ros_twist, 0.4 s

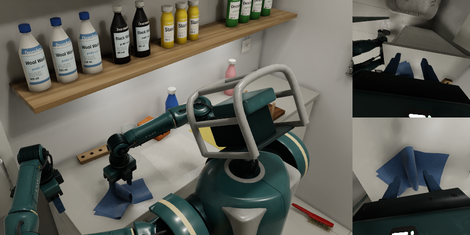R 450 132 58, 9 0 -100, 8 -100 0, 60. L 460 359 133, 0 -12 -99, 100 -3 0, 54. Base. Camera -303 515 916, 63 -54 -56, -65 -76 0

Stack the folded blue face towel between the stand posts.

right_twist: {linear: {x: 0.006, y: 0.000, z: -0.079}, angular: {x: 0.00, y: -0.01, z: -0.01}}
right_gripper: {position: 0.060}
left_twist: {linear: {x: 0.000, y: 0.000, z: 0.000}, angular: {x: 0.00, y: 0.00, z: 0.00}}
left_gripper: {position: 0.054}
cmd_vel: {linear: {x: 0.000, y: 0.000}, angular: {z: 0.000}}
